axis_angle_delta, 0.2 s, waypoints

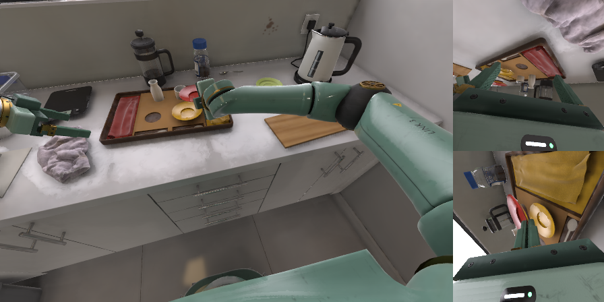R 674 -34 103, 82 21 -53, -52 -13 -85, 2. L 593 334 131, 44 -47 -77, 73 68 0, 109. Base. Head -12 52. Camera 167 -15 451, 60 -13 -79, -21 -98 0

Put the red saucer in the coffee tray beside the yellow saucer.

right position: 0.4 4.6 -0.3; rotation: -0.07 0.19 0.98 3.1; gripper: 0.0
left position: 0.0 0.0 0.0
base: 0.0 0.0 0.0
head: -0.1 0.0
